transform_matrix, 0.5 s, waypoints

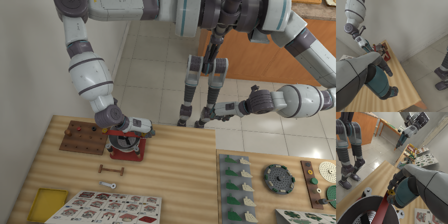R 525 -347 192, -2 2 -100, -10 99 2, 15, tips 21 39 153, 34 76 155, 9 75 154. L 415 24 225, -2 -2 -100, 2 100 -2, 23, tips 21 -28 153, 22 -88 154, 9 -54 93. Base. Camera 916 -216 1113, -50 -2 -87, -9 100 3
right matrix: -0.995 -0.099 -0.015 0.525 -0.099 0.995 0.015 -0.347 0.014 0.016 -1.000 0.192; gripper: 0.015; thumb: 0.021 0.039 0.153; index: 0.034 0.076 0.155; middle: 0.009 0.075 0.154
left matrix: -0.999 0.020 -0.025 0.415 0.021 1.000 -0.019 0.024 0.025 -0.019 -1.000 0.225; gripper: 0.023; thumb: 0.021 -0.028 0.153; index: 0.022 -0.088 0.154; middle: 0.009 -0.054 0.093
base: 0.000 0.000 0.000

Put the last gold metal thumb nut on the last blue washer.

right matrix: -0.783 0.622 -0.012 0.524 0.622 0.783 0.003 -0.349 0.011 -0.005 -1.000 0.191; gripper: 0.001; thumb: 0.021 0.048 0.151; index: 0.033 0.070 0.153; middle: 0.009 0.071 0.152
left matrix: -1.000 0.020 -0.024 0.414 0.021 1.000 -0.018 0.023 0.024 -0.018 -1.000 0.225; index: 0.022 -0.089 0.154
